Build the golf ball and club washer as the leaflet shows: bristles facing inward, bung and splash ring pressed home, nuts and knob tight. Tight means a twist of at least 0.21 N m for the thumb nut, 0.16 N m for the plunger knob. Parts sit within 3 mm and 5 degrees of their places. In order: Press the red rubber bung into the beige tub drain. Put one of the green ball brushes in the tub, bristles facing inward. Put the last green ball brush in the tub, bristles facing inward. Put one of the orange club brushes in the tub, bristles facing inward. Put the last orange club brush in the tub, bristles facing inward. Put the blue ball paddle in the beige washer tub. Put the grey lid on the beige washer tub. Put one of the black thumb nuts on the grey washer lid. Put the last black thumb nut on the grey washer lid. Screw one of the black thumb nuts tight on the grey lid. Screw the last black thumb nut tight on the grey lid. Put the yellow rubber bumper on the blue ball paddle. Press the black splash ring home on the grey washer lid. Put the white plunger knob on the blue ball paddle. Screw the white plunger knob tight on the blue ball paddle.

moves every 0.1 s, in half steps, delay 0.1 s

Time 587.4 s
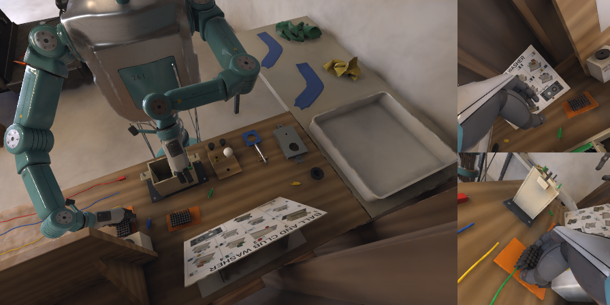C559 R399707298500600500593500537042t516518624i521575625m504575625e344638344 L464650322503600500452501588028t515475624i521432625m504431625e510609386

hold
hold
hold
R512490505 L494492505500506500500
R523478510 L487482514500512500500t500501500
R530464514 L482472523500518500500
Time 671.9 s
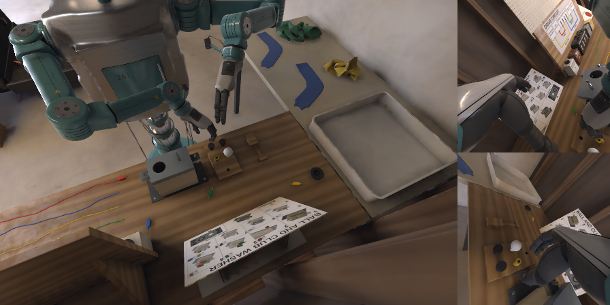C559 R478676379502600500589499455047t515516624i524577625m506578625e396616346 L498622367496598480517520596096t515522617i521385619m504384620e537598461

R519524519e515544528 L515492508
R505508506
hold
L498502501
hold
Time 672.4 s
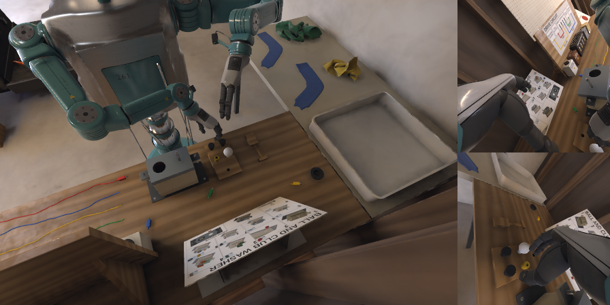C559 R480680381500600500589500455047t515516624i524577625m506578625e398622350 L499621368496598480519521596096t515522617i521385619m504384620e537598464

hold
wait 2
R501530502e492536511
R501564502501498502500e486572525
R499586503e476592537
R499588503e474592545
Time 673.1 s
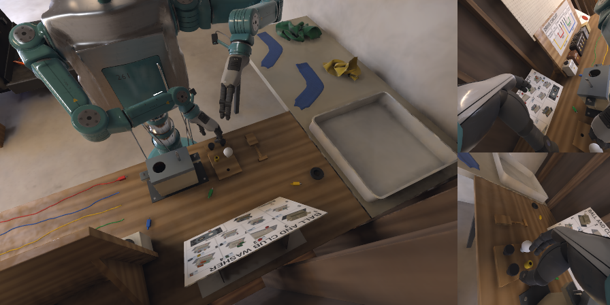C559 R480688381500600500590501456047t515516624i524577625m506578625e395634354 L500621368496598480519521596096t515522617i521385619m504384620e537598464

R497574504e475574542
R496552500e481552533
R497526499
hold
hold
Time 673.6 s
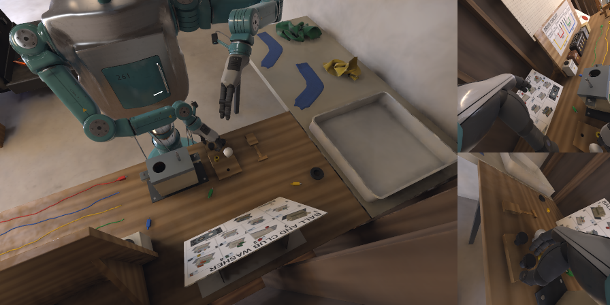C559 R480702381500600500590501456047t515516624i524577625m506578625e391645361 L499621368496598480519521596096t515522617i521385619m504384620e537598464

Rt500503500i500498500m500497500
R500500500t500509500i500492500m500492500
Rt500512500i500489500m500488500
Rt500511500i500489500m500488500
Rt500510500i500489500m500489500
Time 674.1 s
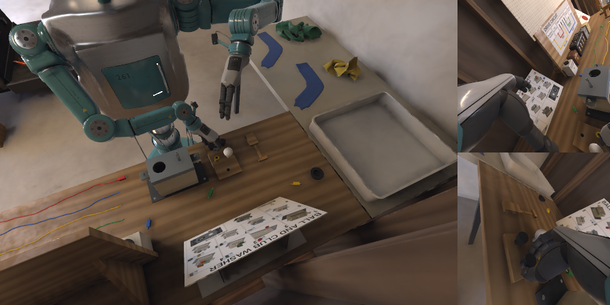C559 R480702382500600500590500456026t515526624i524567625m506567625e391645361 L499621368496598480519521596096t515522617i521385619m504384620e537598464

Rt500501499i500501500m500500499
Rt501508497i499500499m500499498
Rt502514495i499497498m500496497
Ri499494498
Rt501512497i499492498m500492497
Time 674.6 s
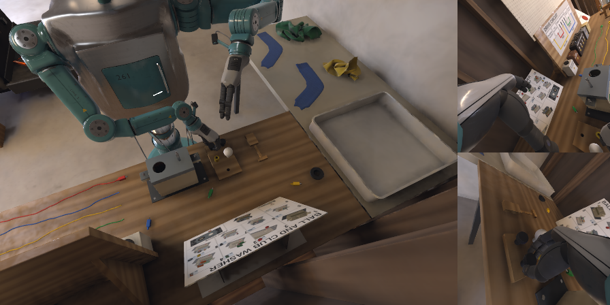C559 R480702381500600500590500456023t515529623i524567625m506567625e391645361 L499621368496598480519521596096t515522617i521385619m504384620e537598464

hold
hold
R501480502t501513497m500493498e498504501 L500514504502504499500
R501456502e498498496 L497530508502506499500
R499432498500498500500e501482484 L494546514504510498500
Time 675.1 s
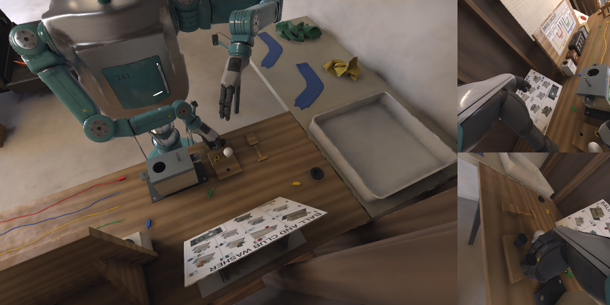C559 R480698382500600501590500456023t515528624i524566625m507566625e391645361 L499624369496598481521520596096t515522617i521385619m504384620e537598465

R496416497502494499500e499470471 L492554520505512497500
R484420495508482498500e482470457 L492562520505514497500
R470434495513470495500e462474450 L494564519505514497500
R464446492516466496500 L492564520505512497500
R464452492516464496500 L491562521505512497500
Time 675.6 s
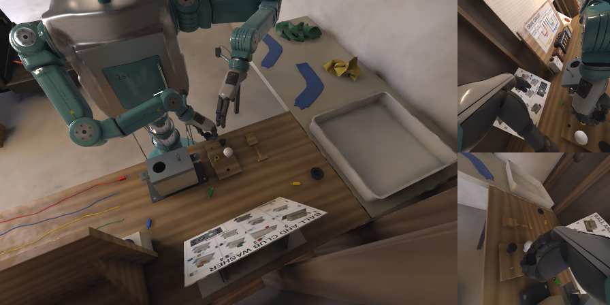C559 R475679381502600508596500473023t515528624i524566625m507566625e385638350 L497640374496599486533515593096t515522617i521385619m504384620e536600469

R466454491516464496500 L492564520508514498500
R468456490516464496500 L494562519508514498500
R468456490516464496500 L494560519505514497500
R468456490515464494500 L493560522505514497500
R468458490513462495500 L491562523507514496500
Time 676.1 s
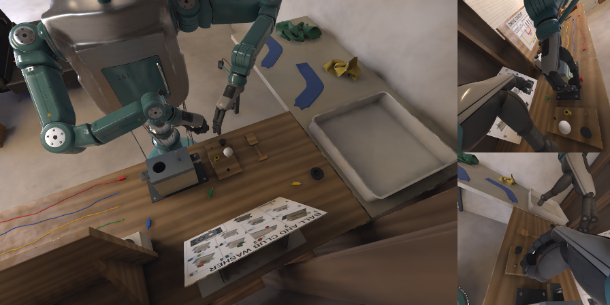C559 R466667379501598522600497506023t515528624i524566625m507566625e374632341 L496656380497600492545509589096t515522617i521385619m504384620e536602470

R468462485513462495500 L491564521507514496500
R465468480512462496500 L495562521505512497500
R464472478507462496500 L496562522506512499500
R465476476504462495500 L495560521505512497500
R464482474504462495500 L493554517505512497500
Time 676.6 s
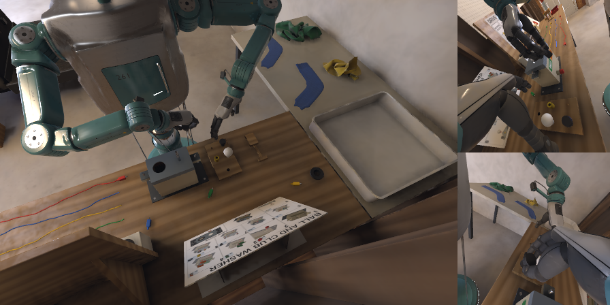C559 R456659374497596529592491539023t515528624i524566625m507566625e367628337 L494673385499600498555503584096t515522617i521385619m504384620e536606469

R461486468502460495500 L495544512504510498500
R461490464497460495500 L497530506504508498500
R462494461495462494500 L497516504
R463498459495462494500
R463502456492462493500
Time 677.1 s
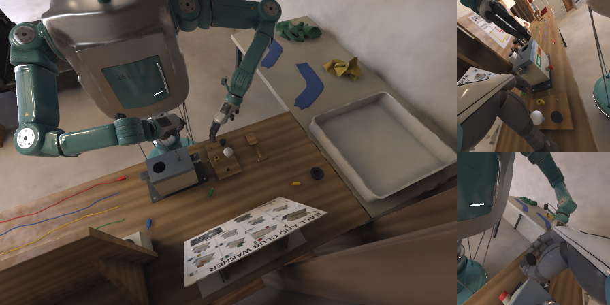C559 R446657365492596525572488568023t515528624i524566625m507566625e365626336 L493680387500600500560500580096t515522617i521385619m504384620e536608468

R465504455492462493500
R463506454490462494500
R461506455490462494500
R461506455489464492500
R463504456491462491500
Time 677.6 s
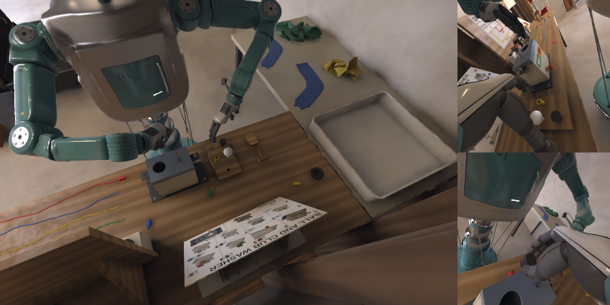C559 R436658353493599515544490589023t515528624i524566625m507566625e364624335 L493680387500600500560500580096t515522617i521385619m504384620e536608468

R463504456492462493500
R463504454490462494500
R461506455489464492500e489482492
R459508456489464492500e491482491
R460510458492464493500e489478492 L500500500
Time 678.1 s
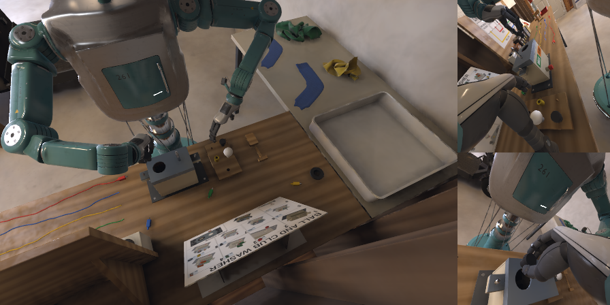C559 R426659340497600504511496599023t515528624i524566625m507566625e362620333 L493680387500600500560500580096t515522617i521385619m504384620e536608468

R466516461493466495500e491476491
R479528473494478497500e495482494
R490536485496490497500e497498499
R497526495
hold
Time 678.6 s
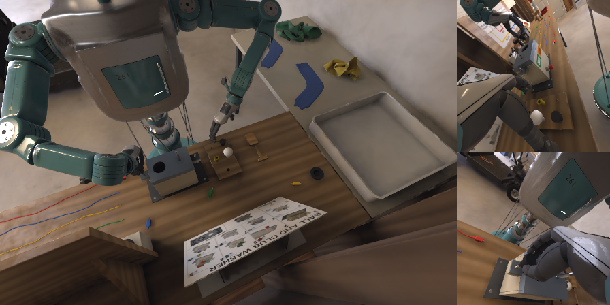C559 R421666334500600500494500600023t515528624i524566625m507566625e360618332 L493680387500600500560500580096t515522617i521385619m504384620e536608468

hold
hold
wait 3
R500502500
R502506499
R502510499
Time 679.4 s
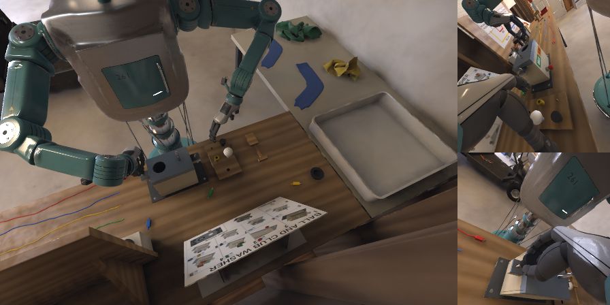C559 R421667334500600500494500600023t515528624i524566625m507566625e361618333 L493680387500600500560500580096t515522617i521385619m504384620e536608468

R500512500
R500510500
R499510498
R499510498
R500512500
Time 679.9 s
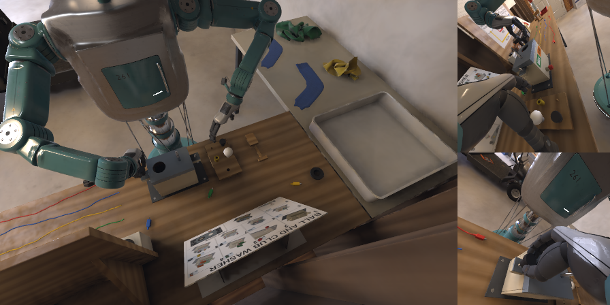C559 R421669334500600500494500600023t515528624i524566625m507566625e361619333 L493680387500600500560500580096t515522617i521385619m504384620e536608468

R500512500
R500510500
R499508498
hold
R500500500
hold
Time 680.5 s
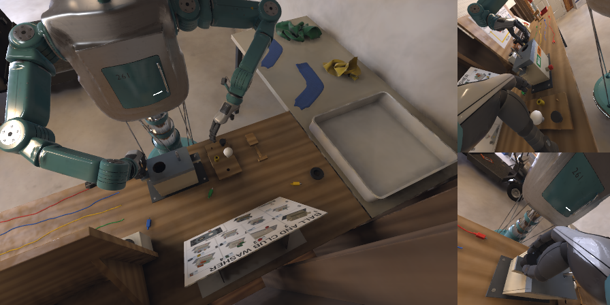C559 R421671334500600500494500600023t515528624i524566625m507566625e361620333 L493680387500600500560500580096t515522617i521385619m504384620e536608468

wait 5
Lt500499500i500501500
Lt500497502i501503502m501502501
Lt501494504i502506504m501505503
Lt501492505i502510506m502507505
Lt500492504i502508504m502507504
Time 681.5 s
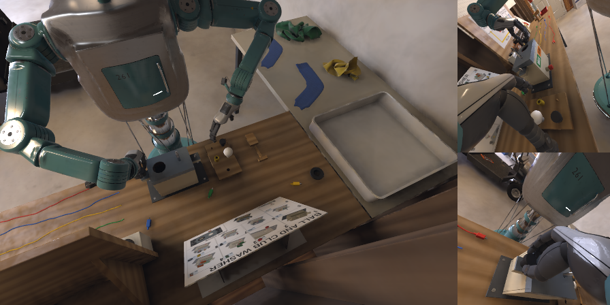C559 R421671334500600500494500600023t515528624i524566625m507566625e361620333 L493680387500600500560500580096t516517621i523391623m505389623e536608468

Lt499496502i501504502m501505503
hold
hold
L500506500t500499500i500501500m500501500
L500532500t500494502i500507501m500506500
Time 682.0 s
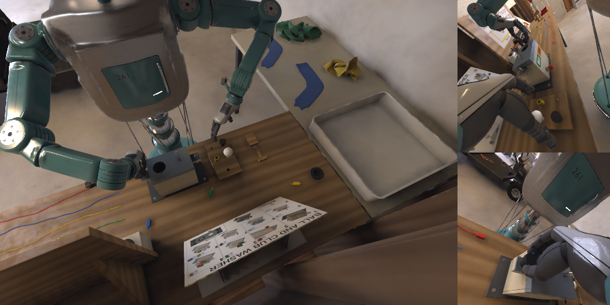C559 R421671334500600500494500600023t515528624i524566625m507566625e361620333 L493680387500600500560500580096t515512623i524396625m506394625e536608467

L497562499t500489502i500512501m500512500
L497584499t500485501i500513500m500512500
L498590501i500511500m500512500
L501574502t500492499i500510500m500512500
L501550502t500490500i500511500m500512500
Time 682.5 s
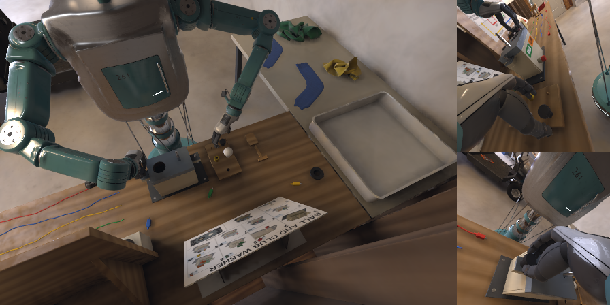C559 R421671334500600500494500600023t515528624i524566625m507566625e361620333 L493699387500600500560500580068t515495625i524414626m506412625e535617463

L500524500t500499500i500499500m501500500
Lt500493500i500501500m500501500
Lt500499500i500503500m500503500
Lt500494500i500508500m500508500
Lt500491500i500511500m500512500
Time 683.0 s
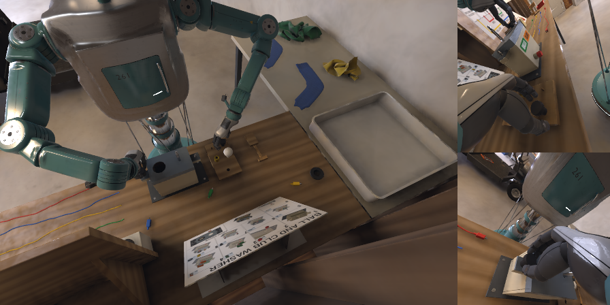C559 R421671334500600500494500600023t515528624i524566625m507566625e361620333 L493703387500600500560500580053t515488625i524421626m506419626e534618462

Lt500489500i500513500m500512500
Lt500489500i500513500m500513500
Lt500490500i500509500m500513500
Lt500489500i500507500m500506500
Lt500500499i500503499m500501499
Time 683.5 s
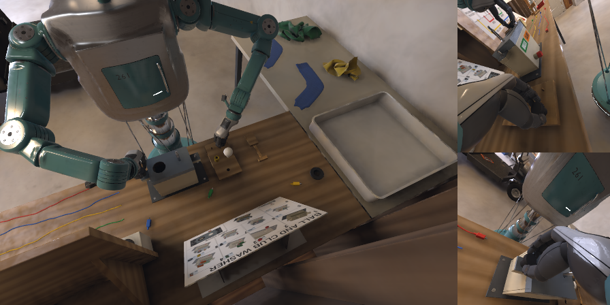C559 R421671334500600500494500600023t515528624i524566625m507566625e361620333 L493702387500600500560500580024t515475625i524436626m507435627e534618462

Lt500494498i499505498m500503497
Lt501488496i499508497m499507496
Lt501490497i499506498m500505498
hold
hold
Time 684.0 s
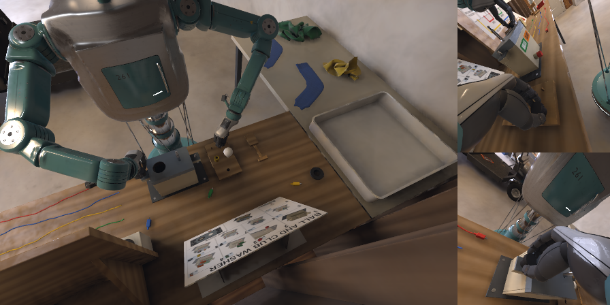C559 R421671334500600500494500600023t515528624i524566625m507566625e361620333 L493702387500600500560500580023t515474624i524437626m507435625e534618462

L500482500t501490498i499507498m499505498
L500462500t501488498i498508498m499506498
L500440500t501491498i499506498m500505498
L495430496500496500500
L485430481500486500500m500504499
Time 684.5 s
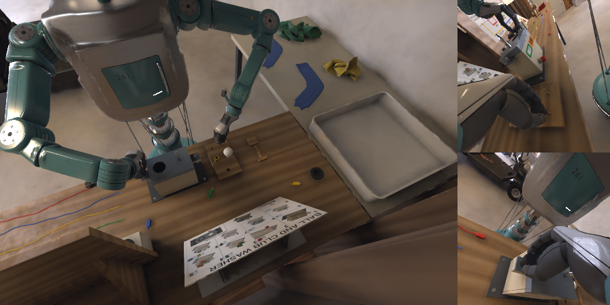C559 R421671334500600500494500600023t515528624i524566625m507566625e361620333 L492691387500600500559500581023t515475624i524437625m507436625e535614465

L473438465500474500500
L467450459500466500500
L465458455500464500500t501489497i499506498m500505498
L466462452500464500500t502487497i498507498
L465462450498464501500t502486497i498508498m500506498e495528442
